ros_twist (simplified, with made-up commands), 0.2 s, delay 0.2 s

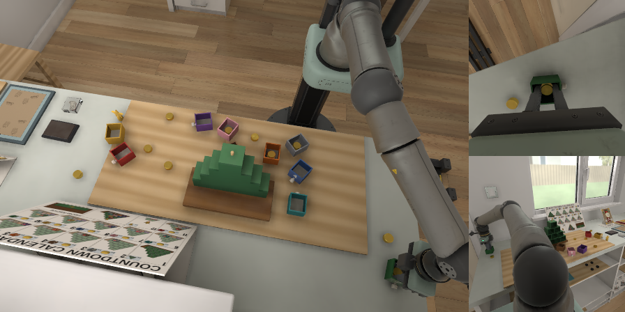R 709 189 25, 0 0 -100, 97 -23 0, 23. Base. Camera 859 -231 819, -45 -7 -89, -18 98 2

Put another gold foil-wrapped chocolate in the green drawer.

twist: {linear: {x: 0.000, y: 0.000, z: 0.000}, angular: {x: 0.00, y: 0.00, z: 0.00}}
gripper: {position: 0.037}
cmd_vel: {linear: {x: 0.000, y: 0.000}, angular: {z: 0.00}}
